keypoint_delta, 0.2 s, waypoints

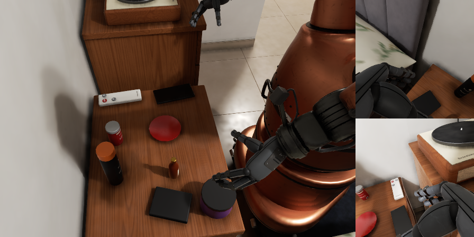R 93 525 822, -24 57 -79, -86 25 44, 81, tips 13 -10 103, 18 89 104, 3 90 105, -11 90 102. L 101 482 286, -61 60 52, 39 -34 85, 81, tips 13 10 103, 18 -89 104, 3 -89 105, -11 -90 102. Camera 785, 0 78 62, 100 0 0

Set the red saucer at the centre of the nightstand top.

R500500500t500501500i500499500m500499500r500499500 L500500500
